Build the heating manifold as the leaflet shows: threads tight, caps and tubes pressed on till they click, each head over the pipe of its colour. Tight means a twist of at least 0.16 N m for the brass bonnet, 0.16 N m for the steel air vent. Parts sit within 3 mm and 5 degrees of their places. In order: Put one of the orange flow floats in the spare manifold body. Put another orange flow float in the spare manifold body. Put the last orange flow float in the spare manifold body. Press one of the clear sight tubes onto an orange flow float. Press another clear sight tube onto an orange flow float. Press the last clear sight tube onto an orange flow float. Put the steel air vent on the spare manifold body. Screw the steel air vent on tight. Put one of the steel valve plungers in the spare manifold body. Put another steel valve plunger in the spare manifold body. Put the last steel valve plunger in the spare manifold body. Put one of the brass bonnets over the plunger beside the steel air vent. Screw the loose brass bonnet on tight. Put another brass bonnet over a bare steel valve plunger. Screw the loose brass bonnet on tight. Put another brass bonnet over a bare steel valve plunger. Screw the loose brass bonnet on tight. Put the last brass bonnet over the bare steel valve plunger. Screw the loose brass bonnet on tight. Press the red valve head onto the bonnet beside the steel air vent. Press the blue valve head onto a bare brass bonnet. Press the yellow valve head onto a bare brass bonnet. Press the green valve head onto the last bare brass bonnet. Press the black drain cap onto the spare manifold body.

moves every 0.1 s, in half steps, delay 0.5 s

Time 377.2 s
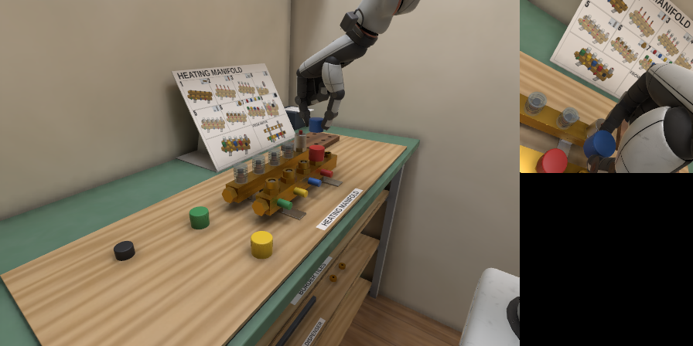C524 R533540419500600501432499573016t521541676i522591678m510564589r485561579l469560572e615464314

R495526493
Rt504523494
hold
hold
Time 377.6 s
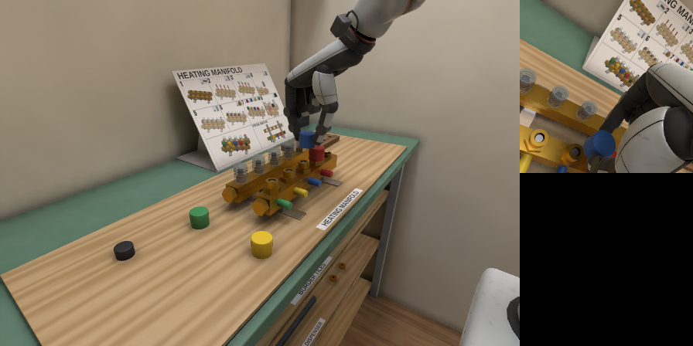C524 R525544399500600501432500573016t521541676i522591678m510564589r485561579l469560572e624465307

hold
hold
R501502501
R503502503
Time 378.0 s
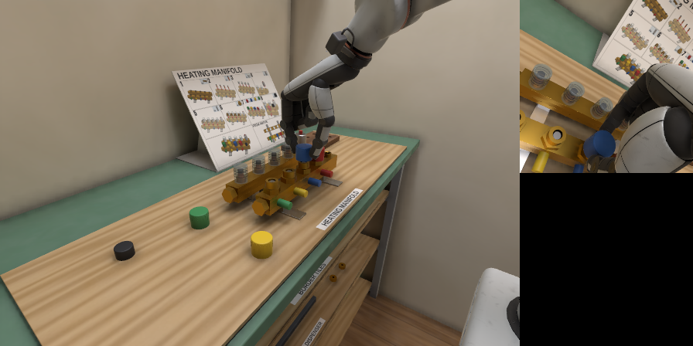C524 R524549397500600500432500573016t522541676i522591678m510564589r485561579l469560572e624465307

hold
hold
R500498500
hold
R502502504
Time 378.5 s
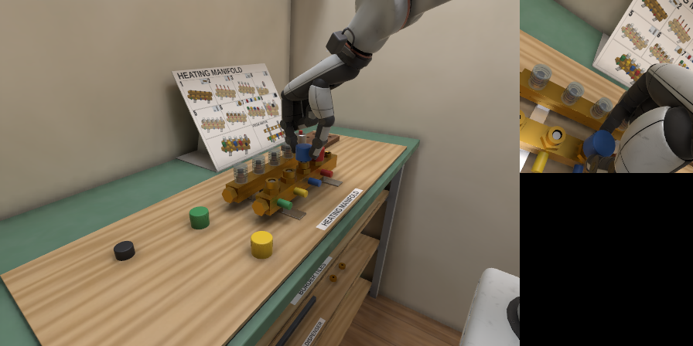C524 R524549397500600500432500573016t522541676i522591678m510564589r485561579l469560572e624465307

R502506507
R502508507
R502510504
R501510501
R501510499
R501512499
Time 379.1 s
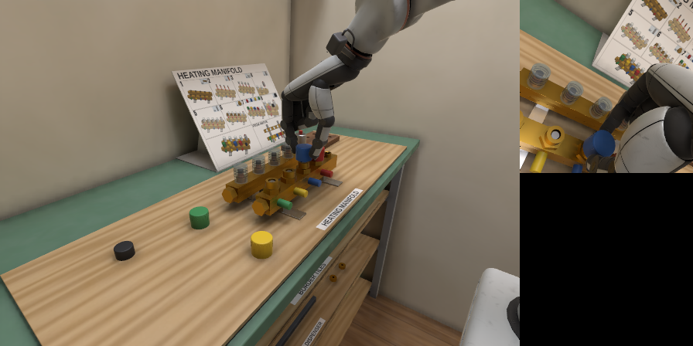C524 R524550397500600500432500573016t522541676i522591678m510564589r485561579l469560572e624465307

R500514500
R500510503
R503508503t501523493
R503510500
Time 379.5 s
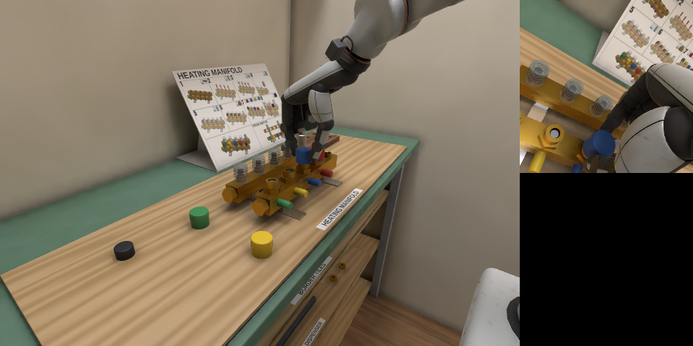C524 R524551398500600500432500573015t522541676i522591678m510564589r485561579l469560572e623465308

R503510500
R501512501
R503514503
R503516503
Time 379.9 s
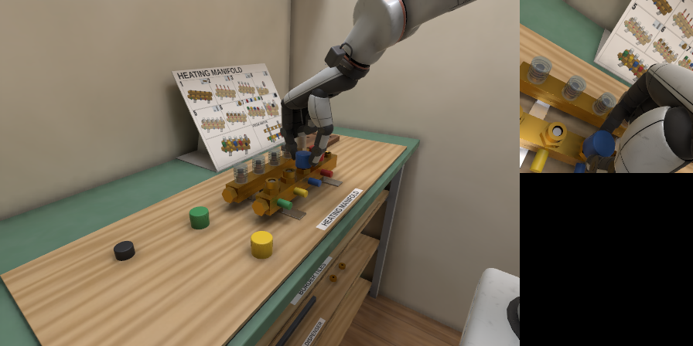C524 R524554398500600500432500573016t523540676i522591678m510564589r485561579l469560572e623465308

R501500501
hold
hold
hold
hold
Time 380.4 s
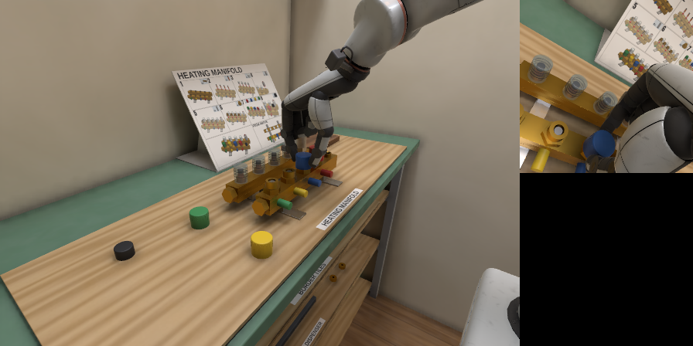C524 R524555398500600500432500573016t523540676i522590678m510564589r485561579l469560572e622465308

hold
R501500501t500512497i501488497
R501498501501498501500t500499500i500499500
Ri500501500
R501496501t500499500i500502500
R500494500t500499500i500502500
R500486500t500498500i500502500
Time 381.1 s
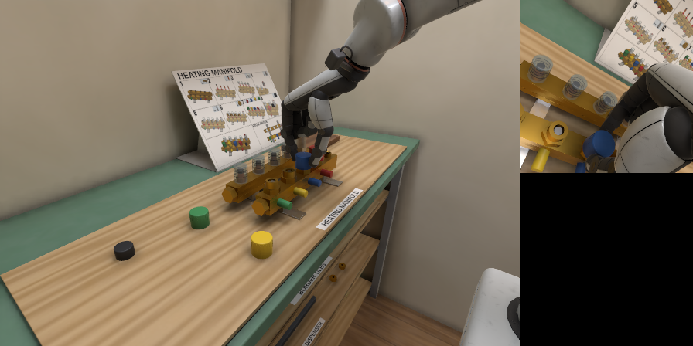C524 R524554398500600500432500573016t523540676i522591678m510564589r485561579l469560572e623465308

R498474496t499494500i500506500m500498504r500498505l501498505
R496464486t499497500i500503500m500499508r500498506l500499504
R483462458500496500500t499494500i500507500m500498510r500499504l500499503
R469464432500494500500t499497500m499500509r500498508l501497505
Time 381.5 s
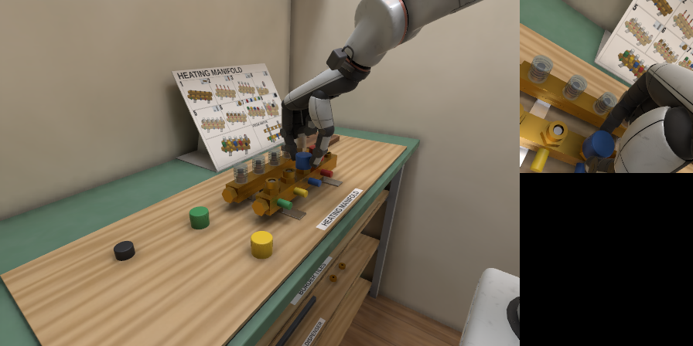C524 R524554398500600500431500573020t523538676i522593678m510564589r485561579l469560572e623465308

R463478419499494499500m499500503l501498505
R459490410499494499500m499500503r500499507l501499504
R458498406499492499500i499501500m500500503r500500503l501500502
R458502406499492501500r500500503l501500502
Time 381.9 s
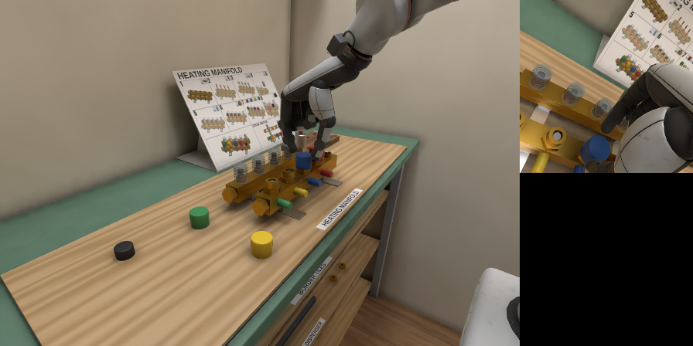C524 R523548396499600500431499573025t522533676i522597678m510563595r485559584l469558576e624465307

R459506407499492501500m500500503l500500502
R462512410497494500500l500500503
R464524411497494500500
R470538420497492500500
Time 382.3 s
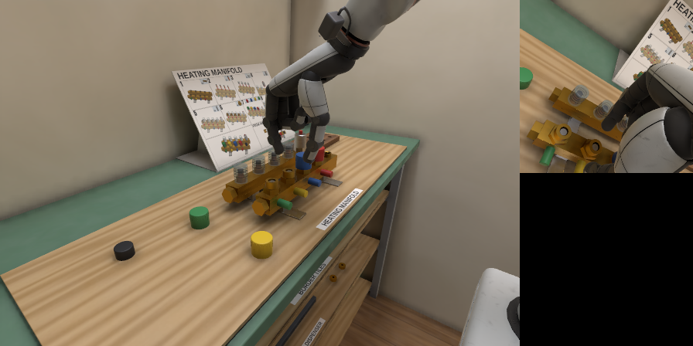C524 R515544378500600501428499569030t521530676i522602678m509562601r486557591l469556581e630466307

R475556438
R484564461
R493556481496498502500
R497536495
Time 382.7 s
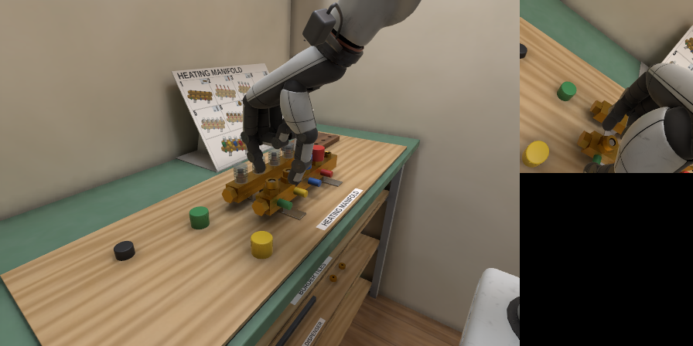C524 R506546358500600502425499566031t521530676i521603678m509562605r486557594l469556584e633466311

R500514500
R501504501
hold
hold
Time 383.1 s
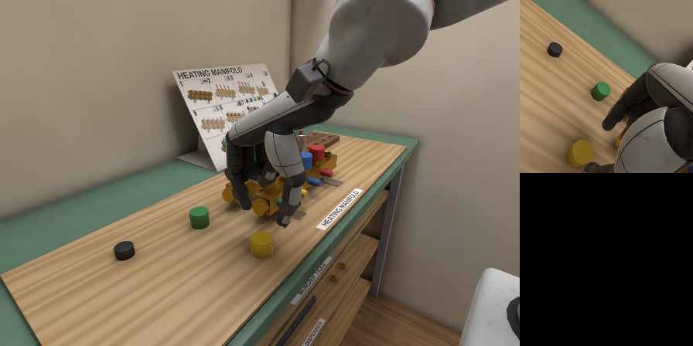C524 R501558346500600501423499564031t521530676i521603678m509562605r486557594l469556584e629465315

R500518503
R499536504
R499544504
R500538503500500500500
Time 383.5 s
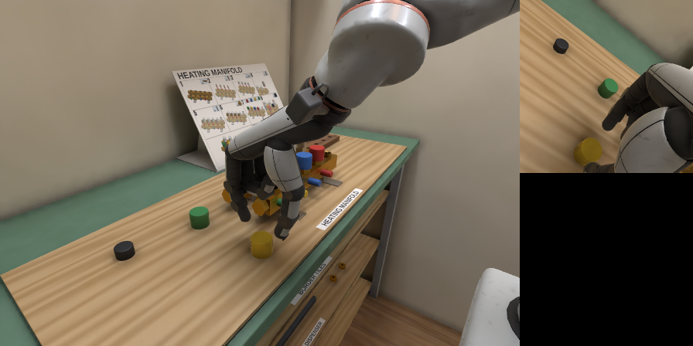C524 R501561345500600500422500563031t521530676i521603678m509562605r486557594l469556584e627465316

R501524501
R501510501
hold
hold
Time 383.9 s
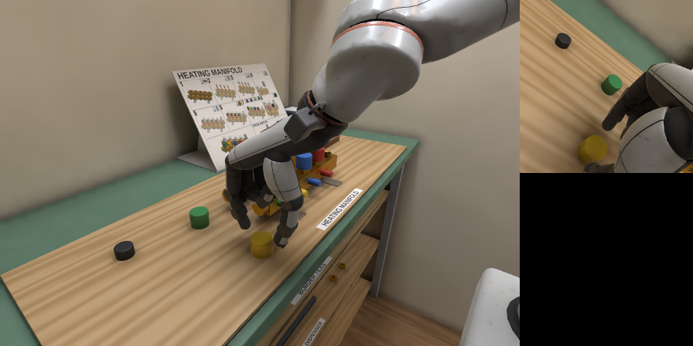C524 R500566346500600500422500563031t521530676i521603678m509562605r486557594l469556584e625464316

hold
Rt500505500i500494500
Rt500511500i500489500
Rt500511500i500488500
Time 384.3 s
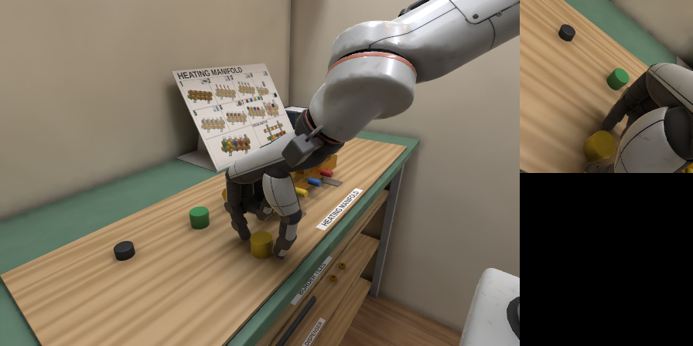C524 R500571346500600500422500563031t521530676i521603678m509562605r486557594l469556584e622464316

Rt500510500i501487500
Rt500504500i500498500
Rt501506498i501492497m500500499r500500498l501500499
Rt501515495i502483494m500500496r500500496l501501496
Rt502522493i503476492r500500496
R501490501i503479493m500500495r500500496l501501496
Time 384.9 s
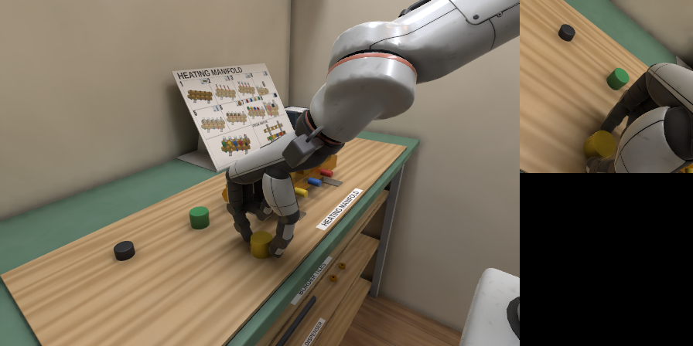C524 R500571346500600500422500563018t521539676i522595678m509562605r486557594l469556584e622464316

R501474501t502523493i504478493m500500495r500500496l501501497
R505450507r500501496l501501497
R507424517i503478493m500500496r500501496l500501497
R512412532t502522494m500500496r500501496l500501497
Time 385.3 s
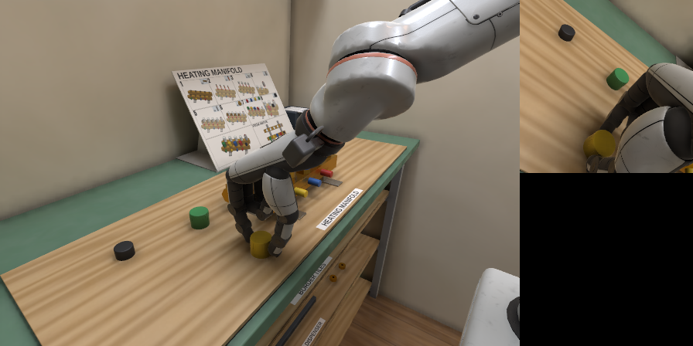C524 R500571346500600500422500563015t521540676i522591678m509562604r486557592l470556583e622464316

R518420549
R525440565m500500496r500501496l500501497
R529462582m500500496l500501497
R532480590500502500500
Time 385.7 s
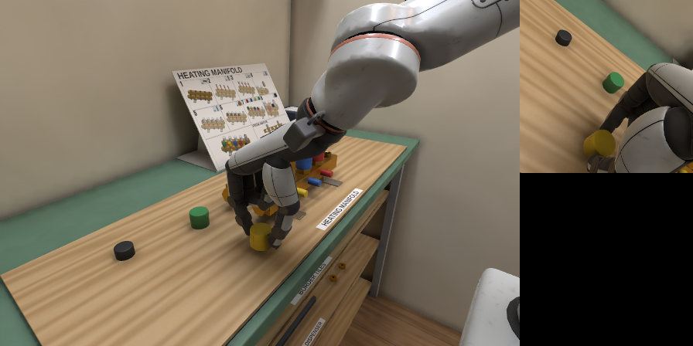C524 R501565347500600500422499563014t522541676i523591678m509562598r486557587l470558578e625464316

R534492594m500501497r499502498
R535500590
R533508586503502500500
R525512565
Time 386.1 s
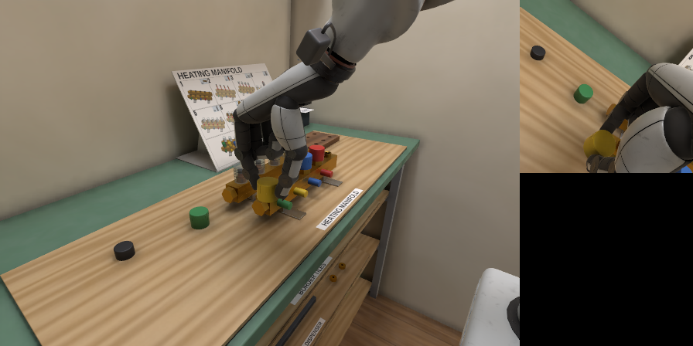C524 R504549357500600500422500563014t522541676i521591678m509562593r486558583l469559575e631466312

R517514542
R508512518
R504506504
hold
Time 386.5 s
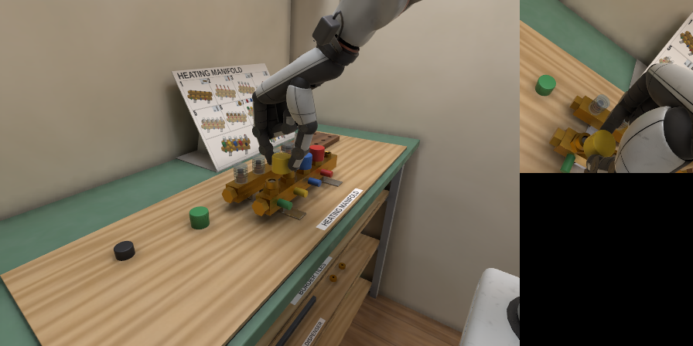C524 R511546376499600499423500563015t522541676i521591678m509563589r486560580l469560573e628465309

hold
hold
R501500499
R500504497
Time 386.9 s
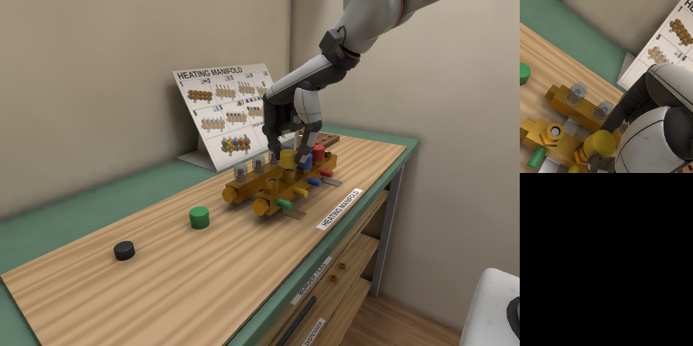C524 R515549386499600499423500564015t522541676i521591678m509563589r485560580l469560573e625465309

R500506497
R501508499
R501510501
R501510501
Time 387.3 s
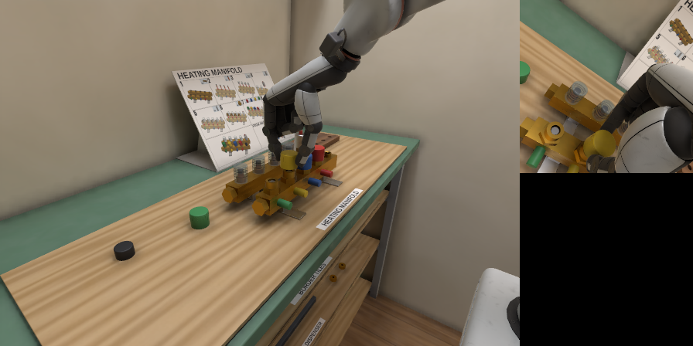C524 R515549386499600500423499564015t522541676i521591678m509563589r485560580l469560573e625465309

R501508501
R500508500
R500508500
R503508500
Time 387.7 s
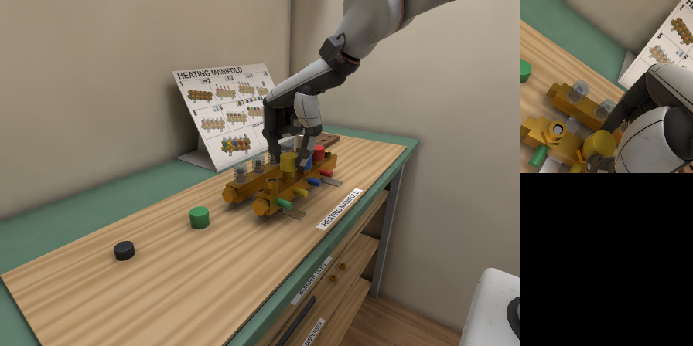C524 R515551386500600500423499564015t522541676i521591678m509563589r485560580l469560573e625465309

R503508500
R501508501
R500510500
R501512499
